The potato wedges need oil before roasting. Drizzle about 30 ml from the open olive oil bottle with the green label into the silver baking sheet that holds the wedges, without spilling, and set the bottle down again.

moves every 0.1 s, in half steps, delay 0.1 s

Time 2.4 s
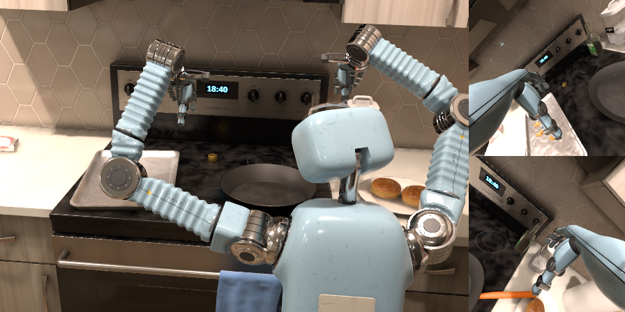C523 R580608612500600500508500600108t516523626i525655627m507655627r489656622l472656603e636599543 L470614582500600500492500400108t516477626i525345627m507345627r489344622l472344603e442629511

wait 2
L499502507501496497500
L496506517501492493500
L494512528501488487500
L492516540501484482500e499518518
L491520549503478480500e499522524
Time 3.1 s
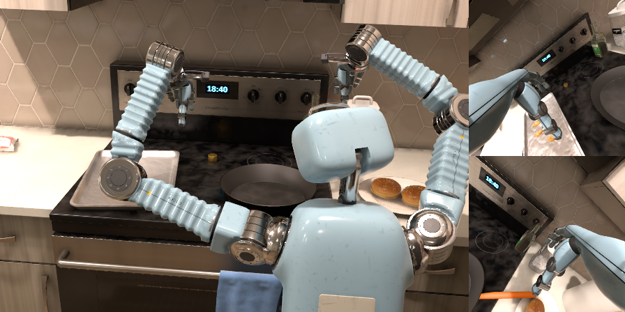C523 R580608612500600500508500600108t516523626i525655627m507655627r489656622l472656603e636599543 L470615586506600501497501400108t516477626i525345627m507345627r489344622l472344603e442630511

L491524559503474475500e499520520
L493532569504472473500e500526526
R501498497 L497536579506472472500e502528532
L505540587505470470500e506526536
L513544592507468469500e509530544
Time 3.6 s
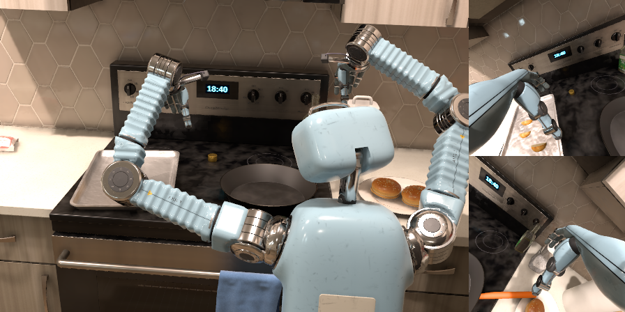C523 R580608612500600500508500600108t516523626i525655627m507655627r489656622l472656603e636599543 L468623604529596507522501402108t516477626i525345627m507345627r489344622l472344603e442636518

L524546598509470468500e512528547
L536546600509472468500e517524549
L548546599511474470500e522522554
L560546597515478473500e522520549
L575542591516482474500e526516548
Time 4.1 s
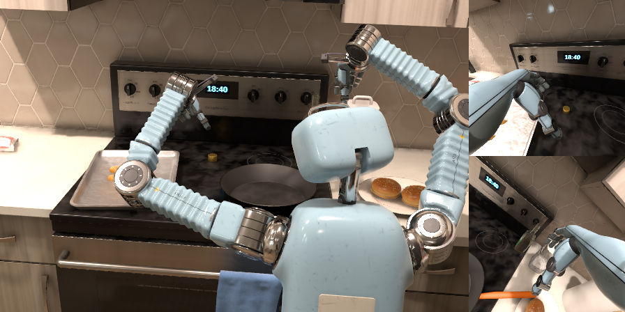C523 R580608612500600500508500600108t516523626i525655627m507655627r489656622l472656603e636599543 L477635632551582524548496412108t516477626i525345627m507345627r489344622l472344603e446643532

L588540585516486474500e531510550
L599530575516490476500e538498552
L607530563515494479500e539496549
L614528553516500481500e540492546
L617526544517504483500e541492544
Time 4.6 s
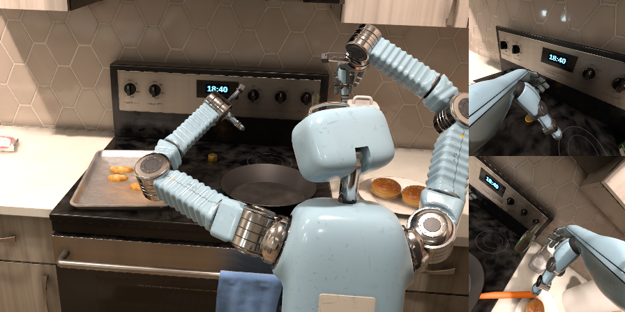C523 R580608611500600500508500600108t516523626i525655627m507655627r489656622l472656603e636599543 L502645655564565540556495418108t516477626i525345627m507345627r489344622l472344603e456644547

L614518532515506483500e541486537
L609516519512510487500e539482532
L601516511511512489500e537480528
L593518506509512490500e536484526
L582516500507512491500e532484522
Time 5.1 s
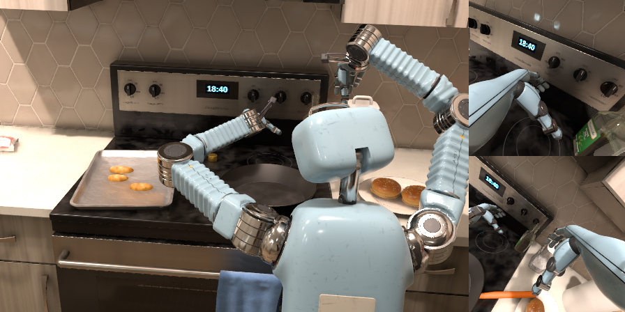C523 R580608612500600500508500600108t516523626i525655627m507655627r489656622l472656603e636599543 L533650664575550542550499413108t516477626i525345627m507345627r489344622l472344603e467640557

L569514496504512494500e528482517
L556512495503510497500e525484514
L541508494503508497500e519486510
L528506495501506497500e513488506
L516504496
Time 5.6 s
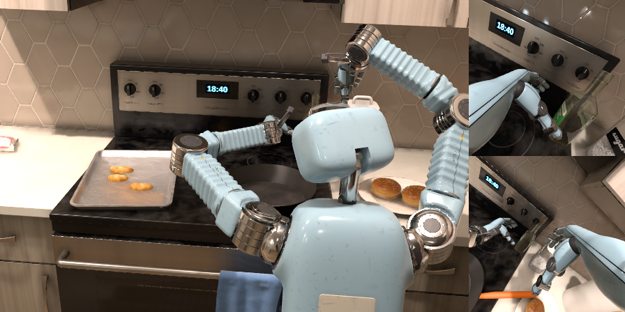C523 R580608612500600500508500600108t516523626i525655627m507655627r489656622l472656603e636599543 L551654664582544537541500409108t516477626i525345627m507345627r489344622l472344603e474635561

hold
hold
hold
hold
L510504503t500496500i500505500m500505500r500505500l500503502
L523510508t500495500
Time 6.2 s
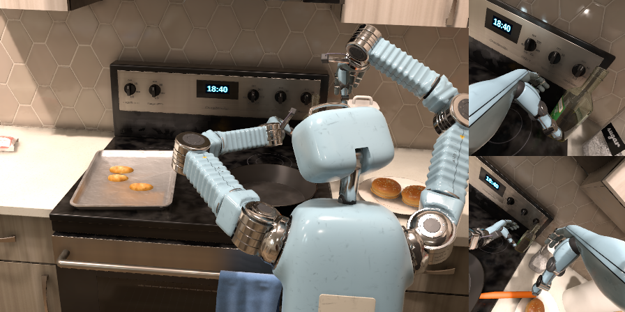C523 R580608612500600500508500600108t516523626i525655627m507655627r489656622l472656603e636599543 L553655664582544536540500408108t516477626i525345627m507345627r489344622l472344603e475635562

L538518515t500495500i500505500m500505500r500505500l500503502
L551526520t500495501i500505500m500505500r500505500l500506501
L561530523t500496502i500505500m500505500r500505500l500506501
R500500500 L562530525t500496500i500505500m500505500r500505500l500505500e558522526
L551524520t500494499i500505500m500505500r500505500l500504499e551514520
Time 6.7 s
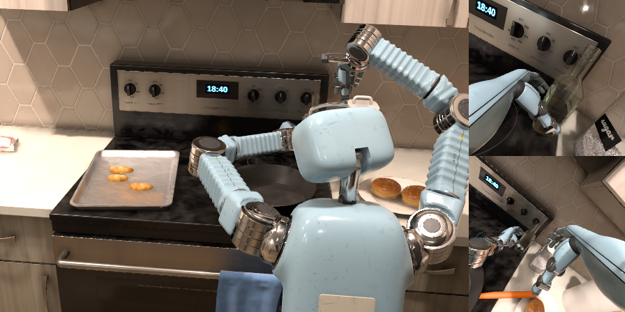C523 R580608612500600500508500600108t516523626i525655627m507655627r489656622l472656603e636599543 L567661669583544535539500408099t516470628i525354627m506354627r489353622l472353607e486640568

L538518513t500495499i500505500m500505500r500505500l500504500e538512513
L523512508i500505500m500505500r500505500l500505500
L512504504i500505500m500505500r500505500l500505500
Lt500499499i500505500m500505500r500505500l500504500
L500500500t500502500i500505500m500505500r500505500l500504500
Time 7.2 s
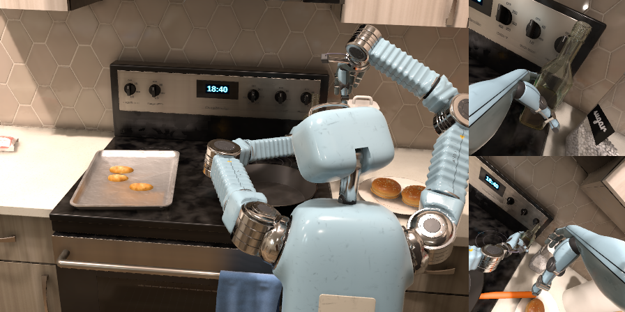C523 R580608612500600500508500600108t516523626i525655627m507655627r489656622l472656603e636599543 L574665672583544535540500408087t516465627i525362627m506361627r489361622l472361606e495643572

Lt500503500i500505500m500505500r500505500l500504500
Li500505500m500505500r500505500l500504500
Li500505500m500505500r500505500l500504500
Li500505500m500505500r500505500l500504500
Li500505500m500505500r500505500l500504500
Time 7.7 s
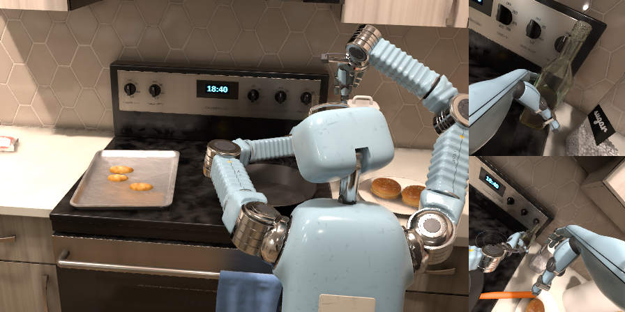C523 R580608612500600500508500600108t516523626i525655627m507655627r489656622l472656603e636599543 L574665672582544536540500408082t516468627i525370627m506369627r489369622l473367607e495643572

Li500505500m500505500r500501500l500504500
Li500505500m500505500r500499500l500504500
Li500505500m500505500l500504500
Li500505500m501500500l500504500
Li500505500m500499500l500499500
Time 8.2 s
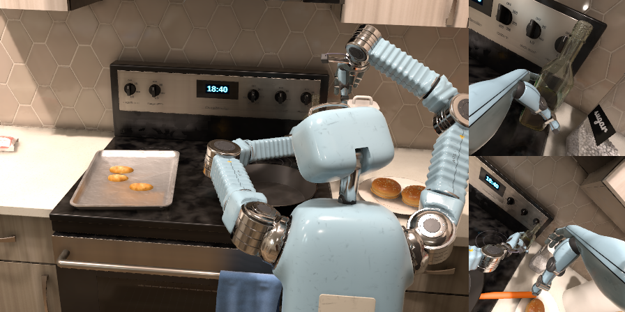C523 R580608612500600500508500600108t516523626i525655627m507655627r489656622l472656603e636599543 L574665672582544536540500408075t516468627i525377627m506375627r489369622l472373606e495643572

L499494498t500497500i500502500m500501500r500501500l500499500
L500490496t500489502i500506500m500505500r500502500l500501500
L498480490t500482502i499510499m500507499r500503500l500501500
L493468483t501481503i499513499m500508499r500504500
L490456474t501484502i499514499m500508499r500504500l500501500
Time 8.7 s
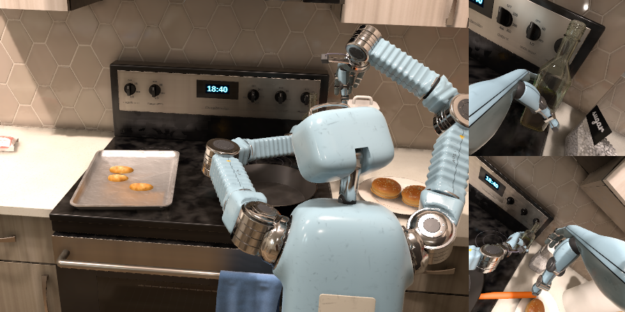C523 R580608612500600500508500600108t516523626i525655627m507655627r489656622l472656603e636599543 L574663671582544536540500408069t516463628i525378627m506375627r489371622l472374606e495642572

L486452465m500509499
L484452465r500504500e470468484
L485458467l500502500e474466484
L488470475
L494480485500502500500
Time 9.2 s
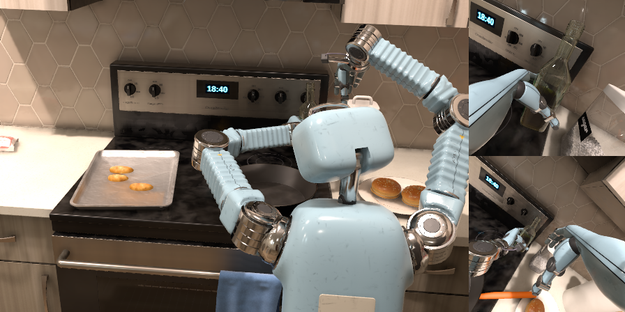C523 R580608612500600500508500600108t516523626i525655627m507655627r489656622l472656603e636599543 L570652663582544536540500408067t516461629i524378628m506376628r489372622l472375606e487635568

L497490493
hold
hold
hold
hold
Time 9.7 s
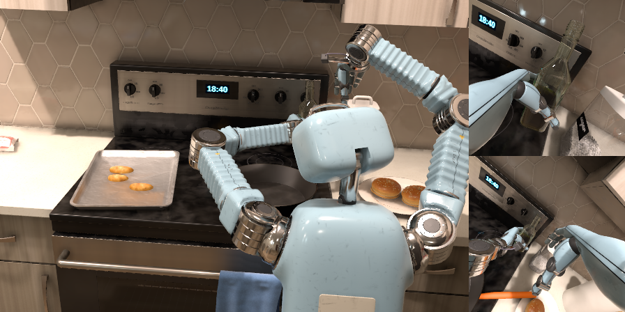C523 R580608612500600500508500600108t516523626i525655627m507655627r489656622l472656603e636600543 L570651661583544535539500408067t516461629i524378628m506376628r489372622l472375606e486634567

L499494498
hold
L499494496
hold
hold
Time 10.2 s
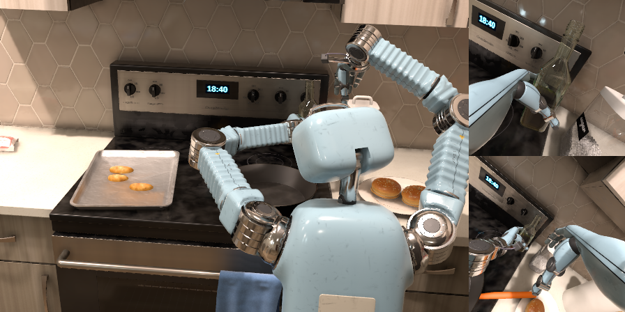C523 R580608612500600500508500600108t516523626i525655627m507655627r489656622l472656603e636600543 L569651661583544535539500408067t516461629i524378628m506376628r489372622l472375606e486634567

hold
L493496494499498503500
L481494490498498505500
L466492486496498506500
L452494478497496508500
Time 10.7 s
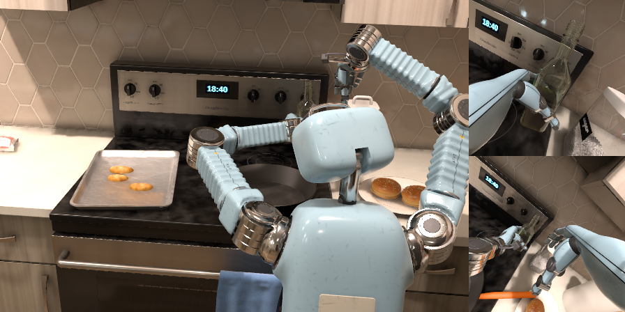C523 R580608612500600500508500600108t516523626i525655627m507655627r489656622l472656603e636600543 L567651660581546536540500409067t516461629i524378628m506376628r489372622l472375606e484633566

L437492471496492510500e458476471
L422490467492490512500e451472464
L410490463491490514500e447470454
L402490460490490517500
L399492458488490518500
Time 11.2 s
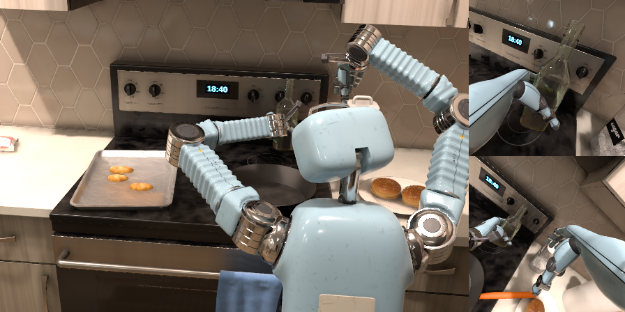C523 R580608612500600500508500600108t516523626i525655627m507655627r489656622l472656603e636599543 L545650652573556539548499412067t516461629i524378628m506376628r489372622l472375606e472627557

L399488458490490517500
L399488457490488517500
L399490458490488517500t499487500r500504500l501502501e457484442
L400490460490490519500
L399488458490490519500
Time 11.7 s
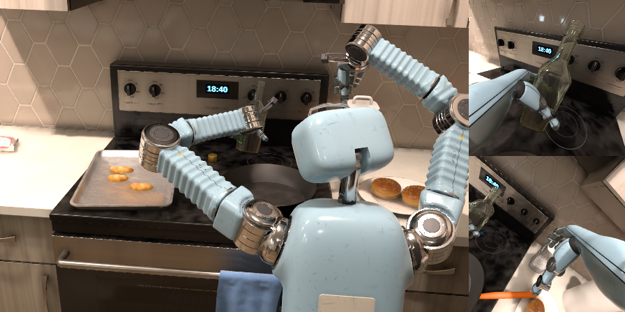C523 R580608612500600500508500600108t516523626i525655627m507655627r489656622l472656603e636600543 L517648640558571540558499418068t516462628i524378628m506376628r489372622l472375606e458623541

L399492458488488518500
L399490458490488517500
L401490458490488517500
L402490460488488518500
L400492460486488519500t500486501l500501500
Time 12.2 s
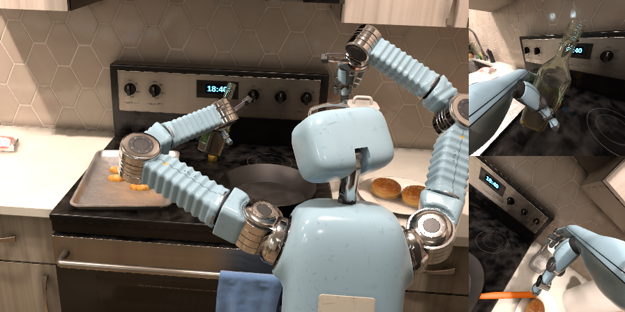C523 R580608612500600500508500600108t516523626i525655627m507655627r489656622l472656603e636600543 L488647629541583538567501425069t516462628i524378628m506376628r489372622l472375607e449623525

L398494461484490519500
L401498462482490520500
L403502463478490522500
L403506463475490523500
L403508463473490524500
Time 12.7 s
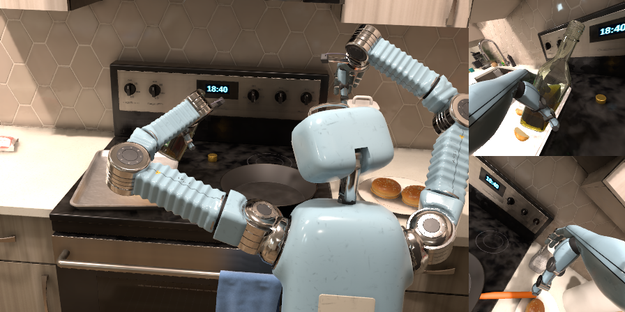C523 R580608612500600500508500600108t516523626i525655627m507655627r489656622l472656603e636599543 L459648618521594525573502432069t516462627i524378628m506376628r489372622l472375607e444625514

L404510465470490523500
L404512465470490523500
L404514465471492525500
L405514467469492525500
L412512468473490524500
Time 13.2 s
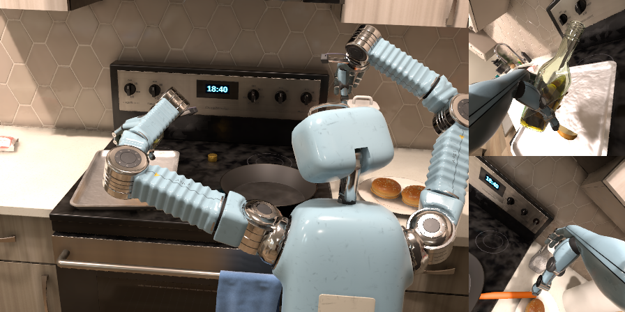C523 R580608612500600500508500600108t516523626i525655627m507655627r489656622l472656603e636599543 L431653607499600498578500438069t516462628i524378628m506376628r489372622l472375607e443626512

L422510473476492520500
L436508476479494517500
L451506481484496515500
L467502487489496511500
L480498493494498507500
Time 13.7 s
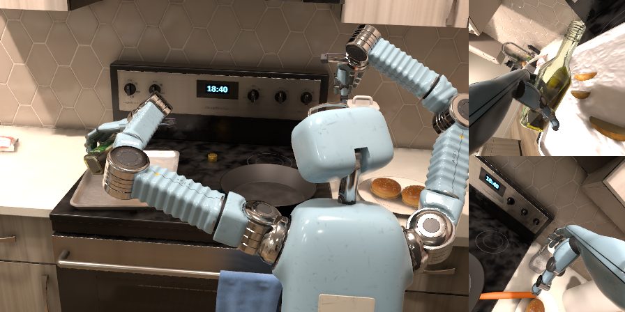C523 R580608612500600500508500600108t516523626i525655627m507655627r489656622l472656603e636599543 L412656599484596477582500443069t517462628i524378628m506376628r489372622l472375607e443626513

L492496497
hold
hold
hold
L502496499
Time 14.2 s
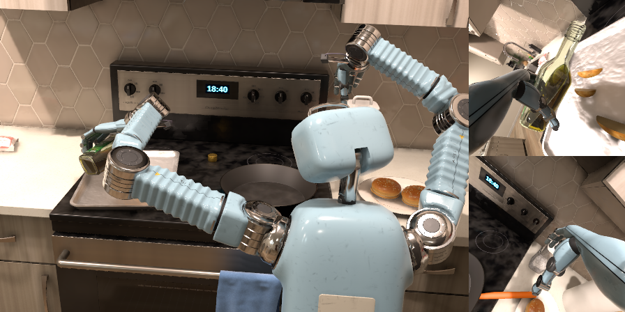C523 R580608612500600500508500600108t516523626i525655627m507655627r489656622l472656603e636599543 L410657598482595475582500443069t517462628i524378628m506376628r489372622l472375607e443626513

hold
hold
L504496499
hold
hold
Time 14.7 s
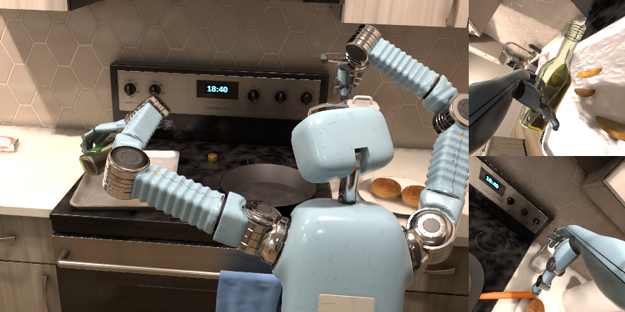C523 R580608612500600500508500600108t516523626i525655627m507655627r489656622l472656603e636599543 L410657598482595475582501443069t517462628i524378628m506376628r489372622l472375607e443627513

hold
hold
hold
Lt498486501
hold
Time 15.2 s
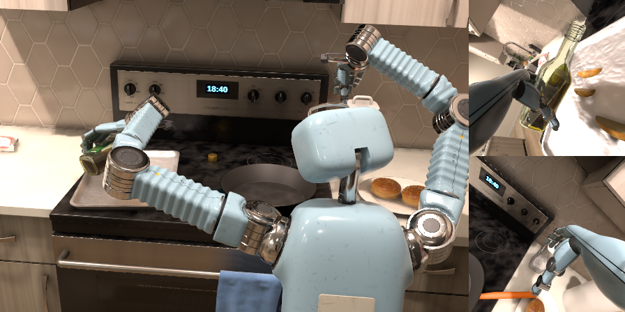C523 R580608612500600500508500600108t516523626i525655627m507655627r489656622l472656603e636599543 L410657598482595475582501443069t517462628i524378628m506376628r489372622l472375607e443627513

hold
hold
hold
hold
hold
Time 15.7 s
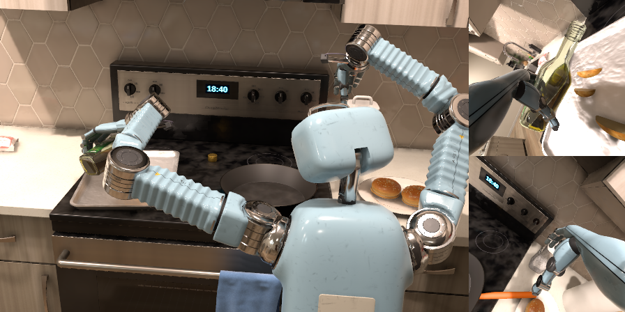C523 R580608612500600500508500600108t516523626i525655627m507655627r489656622l472656603e636599543 L410657598482595475582501443069t516462628i524378628m506376628r489372622l472375606e443627513

hold
hold
L499498498499500503500
L499500496493500505500
L499500496491500506500
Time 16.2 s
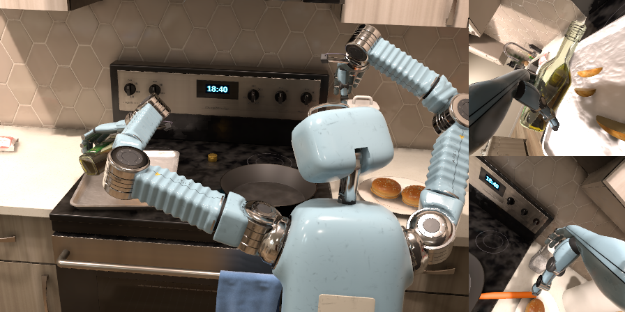C523 R580608612500600500508500600108t516523626i525655627m507655627r489656622l472656603e636599543 L409657598481595474582501443069t516462628i524378628m506376628r489372622l472375606e443627513

L499498498490500506500
L501496497490500506500
L502496499491500506500
L502496499493500505500
hold
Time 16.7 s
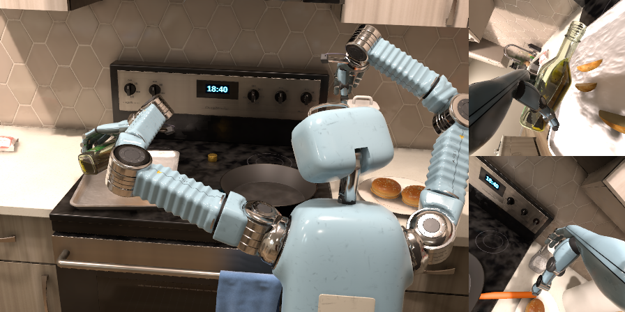C523 R580608612500600500508500600108t516523626i525655627m507655627r489656622l472656603e636599543 L409658597476590465582500443069t516462628i524378628m506376628r489372622l472375606e444627516

L502494499498500501500
hold
hold
hold
hold
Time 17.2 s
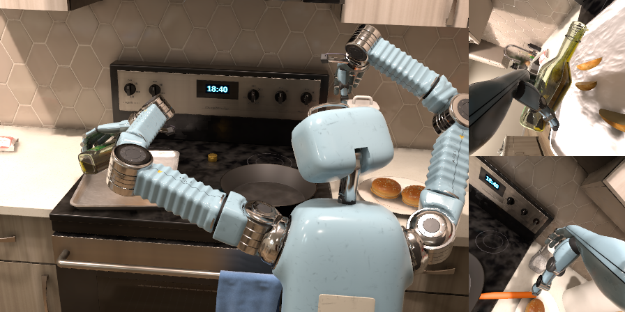C523 R580608612500600500508500600108t516523626i525655627m507655627r489656622l472656603e636599543 L409657597475589463582500443069t516462628i524378628m506376628r489372622l472375606e444627517

hold
hold
hold
hold
hold
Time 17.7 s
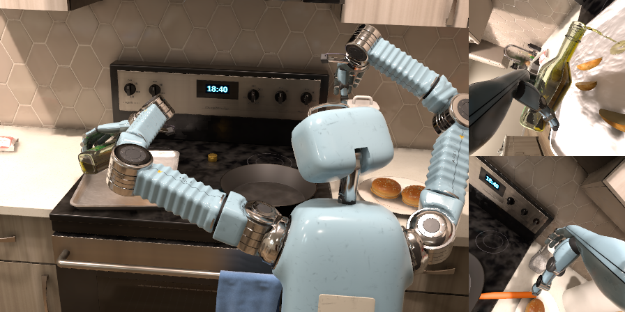C523 R580608612500600500508500600108t516523626i525655627m507655627r489656622l472656603e636599543 L409657597475589463582500443069t516462628i524378628m506376628r489372622l472375606e444627517

hold
hold
hold
hold
hold
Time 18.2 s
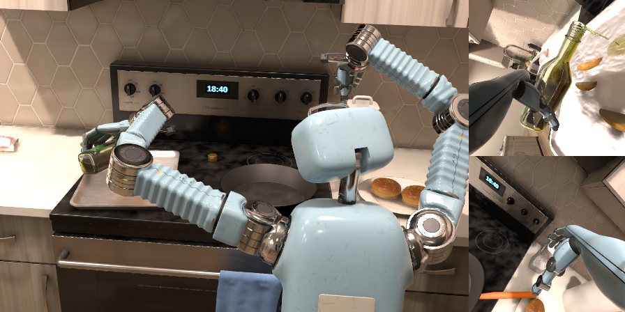C523 R580608612500600500508500600108t516523626i525655627m507655627r489656622l472656603e636599543 L409657597475589463582500443069t516462628i524378628m506376628r489372622l472375606e444627517

hold
hold
hold
hold
hold
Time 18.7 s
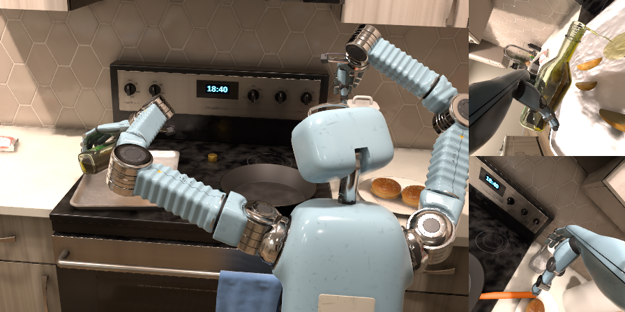C523 R580608612500600500508500600108t516523626i525655627m507655627r489656622l472656603e636599543 L409657597475589463582500443069t516462628i524378628m506376628r489372622l472375606e444627517

Li499514498r500504501l499502501
hold
hold
L502494499501500502500
L502494499499500503500
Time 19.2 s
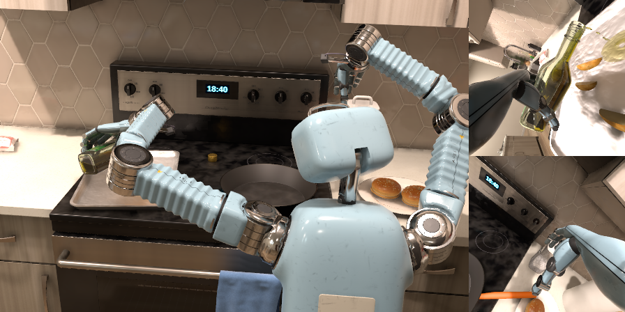C523 R580608612500600500508500600108t516523626i525655627m507655627r489656622l472656603e636599543 L409657597475589463582500443069t516462628i524378628m506376628r489372623l472375607e444627517

L504494499498500501500
hold
L502494499
hold
hold
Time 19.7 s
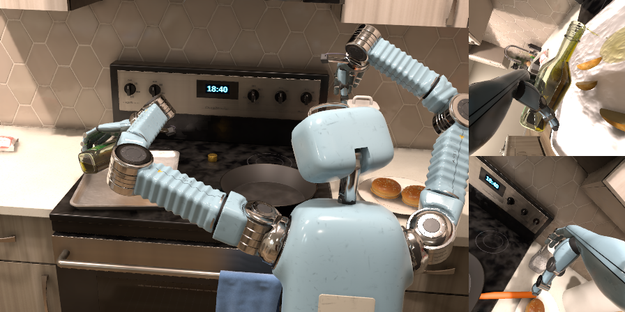C523 R580608612500600500508500600108t516523626i525655627m507655627r489656622l472656603e636599543 L409657597474589462582500443069t516462628i524378628m506376628r489372623l472375607e445627518

hold
hold
hold
hold
hold
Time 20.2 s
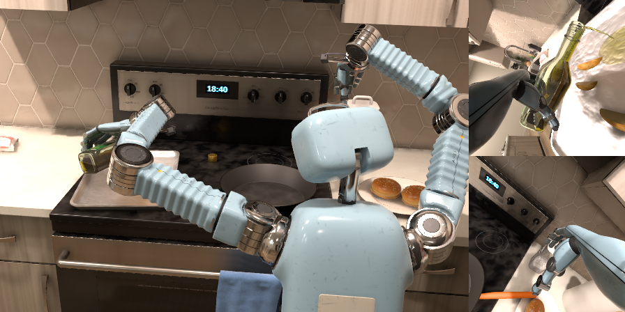C523 R580608612500600500508500600108t516523626i525655627m507655627r489656622l472656603e636599543 L409657597474589462582500443069t516462628i524378628m506376628r489372623l472375607e445627518

hold
hold
hold
hold
hold
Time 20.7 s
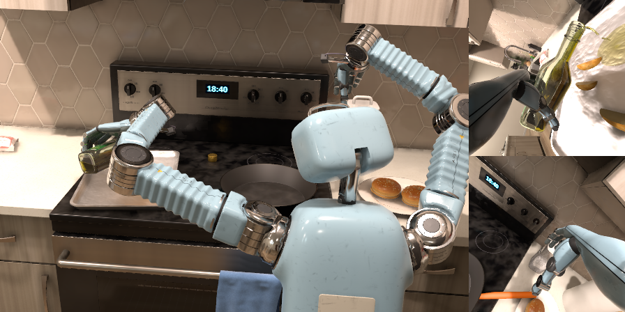C523 R580608612500600500508500600108t516523626i525655627m507655627r489656622l472656603e636599543 L409657597474589462582500443069t516462628i524378628m506376628r489372623l472375607e445627518

hold
hold
hold
hold
hold
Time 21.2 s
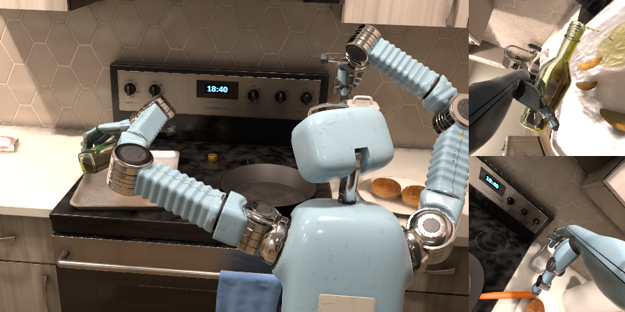C523 R580608612500600500508500600108t516523626i525655627m507655627r489656622l472656603e636599543 L409657597474589462582500443069t516462628i524378628m506376628r489372623l472375607e445627518

hold
hold
hold
hold
hold
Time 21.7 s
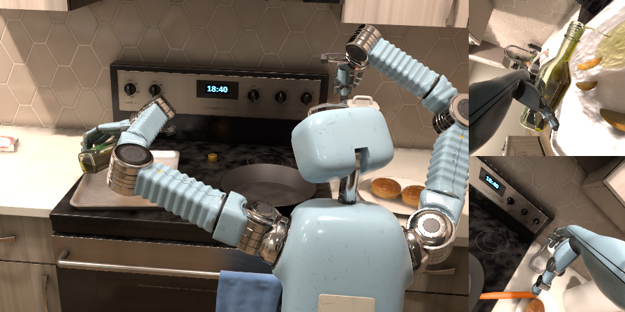C523 R580608612500600500508500600108t516523626i525655627m507655627r489656622l472656603e636599543 L409657597474589462582500443069t516462628i524378628m506376628r489372623l472375607e445627518

hold
L502494499506500498500
L503490501512500493500
L506486504521500487500
L507482506529500482500
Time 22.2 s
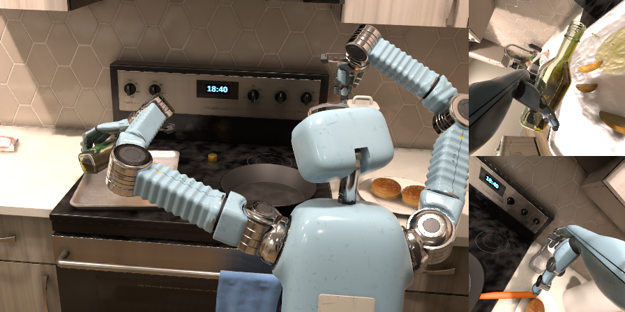C523 R580608612500600500508500600108t516523626i525655627m507655627r489656622l472656603e636599543 L409656598477592467582500443069t516462628i524378628m506376628r489372623l472375607e444627517

L507480506536500477500
L510480509542500475500
L522480511540502475500
L536482514535504475500r500503500l501502500
L558482520530508477500
